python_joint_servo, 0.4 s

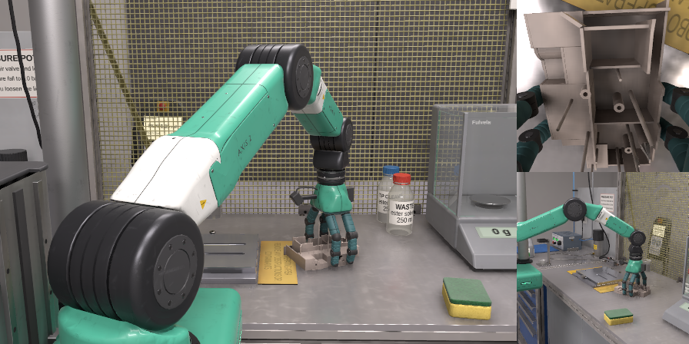R joints -65 58 63 0 59 -47, 325 569 19, 0 0 -100, -38 93 0, 93, tips 18 -56 147, 18 53 147, -18 54 147, -18 -54 146. Torso joints 830. Camera 207 -488 415, -3 98 -21, 100 3 -1
arm.servo_j([-1.135, 1.014, 1.098, -0.003, 1.028, -0.823])
arm.gripper.move(0.093)
arm.move_thumb(0.018, -0.056, 0.147)
arm.move_index(0.018, 0.053, 0.147)
arm.move_middle(-0.018, 0.054, 0.147)
arm.move_ring(-0.018, -0.054, 0.146)
torso.move(0.830)

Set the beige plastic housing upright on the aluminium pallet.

arm.servo_j([-1.135, 1.005, 1.096, -0.003, 1.039, -0.823])
arm.gripper.move(0.076)
arm.move_thumb(0.019, -0.027, 0.145)
arm.move_index(0.018, 0.008, 0.139)
arm.move_middle(-0.018, 0.008, 0.139)
arm.move_ring(-0.018, -0.007, 0.138)
